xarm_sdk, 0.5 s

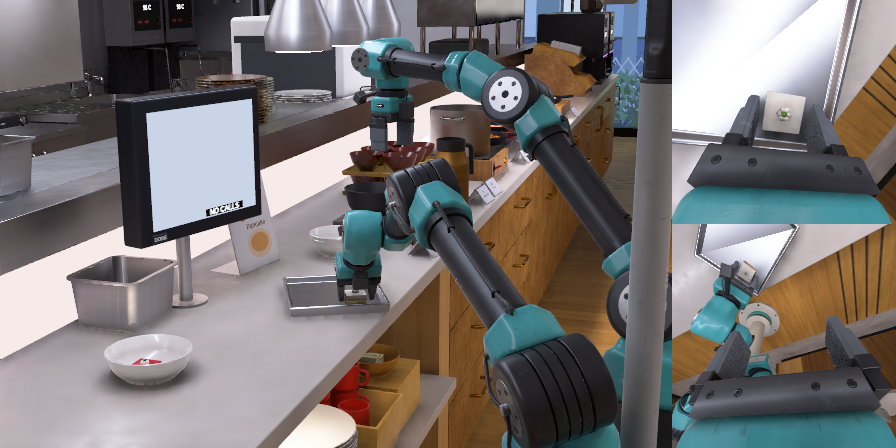R 698 -464 353, 0 0 -100, 0 -100 0, 94. L 715 -339 38, 36 -39 -85, -74 -67 0, 56. Camera -441 1324 666, 57 -79 -23, -81 -58 -2
right.set_servo_cartesian([698.1, -463.6, 353.4, -180.0, 0.0, 0.0])
right.set_gripper_position(850)
left.set_servo_cartesian([715.0, -339.3, 37.8, 179.8, -31.9, -47.5])
left.set_gripper_position(510)

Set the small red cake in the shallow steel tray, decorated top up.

right.set_servo_cartesian([698.1, -463.4, 353.4, -180.0, 0.0, 0.0])
left.set_servo_cartesian([717.8, -314.0, 111.3, 180.5, -31.9, -48.8])
